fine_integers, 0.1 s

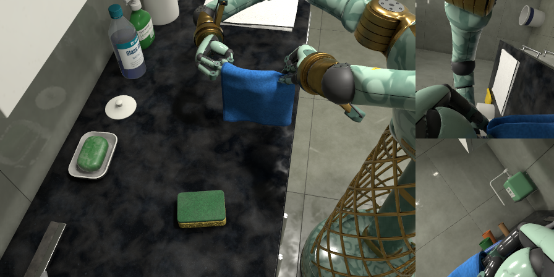R 346 -297 191, -20 98 -6, 97 21 12, 0, tips 18 38 68, 14 40 105, 5 37 62. L 275 -222 197, 24 -52 -82, 69 68 -24, 0, tips 11 -34 104, 14 -49 106, 6 -38 53. Camera 641 166 724, -26 -53 -81, -85 53 -7
34641,-29685,19089,-10254,-14286,-11179,0,1803,3761,6768,1443,4018,10458,502,3669,6207,27530,-22236,19708,9366,24741,-5910,0,1111,-3390,10434,1368,-4934,10568,560,-3764,5294

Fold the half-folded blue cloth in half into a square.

34580,-29793,19324,-10252,-14427,-11088,0,1740,3776,6811,1404,4003,10450,500,3668,6196,27323,-22469,19518,9385,24566,-6034,18,1312,-4310,10125,1483,-4054,10279,558,-3745,5324
